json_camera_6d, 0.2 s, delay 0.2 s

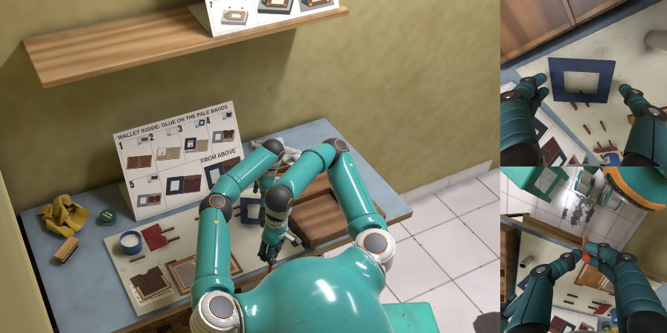R 64 255 1742, -4 73 68, -59 54 -61, 2, tips 0 -10 145, 12 9 146, -12 11 146. L 32 121 2021, -15 73 67, 4 68 -73, 108, tips 0 63 146, 12 -62 147, -12 -62 147. Base. Camera 1524, 4 -73 -68
{"right": {"position": [0.064, 0.255, 1.742], "rotation": [0.809, 0.425, -0.406, -0.587, 0.536, -0.607], "gripper": 0.002, "thumb": [0.000, -0.010, 0.145], "index": [0.012, 0.009, 0.146], "middle": [-0.012, 0.011, 0.146]}, "left": {"position": [0.032, 0.121, 2.021], "rotation": [0.988, 0.084, 0.131, 0.039, 0.684, -0.729], "gripper": 0.108, "thumb": [0.000, 0.063, 0.146], "index": [0.012, -0.062, 0.147], "middle": [-0.012, -0.062, 0.147]}, "base": [0.000, 0.000, 0.000]}

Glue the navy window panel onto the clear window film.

{"right": {"position": [0.064, 0.254, 1.741], "rotation": [0.808, 0.427, -0.406, -0.587, 0.536, -0.607], "gripper": 0.000, "thumb": [0.000, -0.008, 0.145], "index": [0.012, 0.008, 0.145], "middle": [-0.012, 0.008, 0.145]}, "left": {"position": [0.033, 0.118, 2.023], "rotation": [0.988, 0.082, 0.130, 0.038, 0.690, -0.723], "gripper": 0.107, "thumb": [0.000, 0.063, 0.146], "index": [0.012, -0.061, 0.147], "middle": [-0.012, -0.062, 0.147]}, "base": [0.000, 0.000, 0.000]}
